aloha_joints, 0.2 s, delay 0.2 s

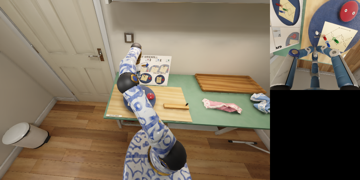R joints -45 57 -65 66 -130 -85 8, 613 143 994, 0 0 -100, -94 34 0, 9, tips 0 -12 146, 11 6 147, -11 6 146. Torso joints 520. Base. Head 0 50. Camera 17 151 1539, 64 0 -77, 0 -100 0
[-0.778, 0.990, -1.140, 1.145, -2.272, -1.481, 0.145, 0.06, 0.000, -0.012, 0.146, 0.011, 0.006, 0.147, -0.011, 0.006, 0.146, 0.520, 0.000, 0.000, 0.000, -0.001, 0.878]

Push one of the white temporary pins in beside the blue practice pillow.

[-0.792, 0.976, -1.147, 1.189, -2.278, -1.465, 0.122, 0.00, 0.000, -0.008, 0.144, 0.006, 0.003, 0.145, -0.007, 0.004, 0.144, 0.520, 0.000, 0.000, 0.000, -0.004, 0.879]
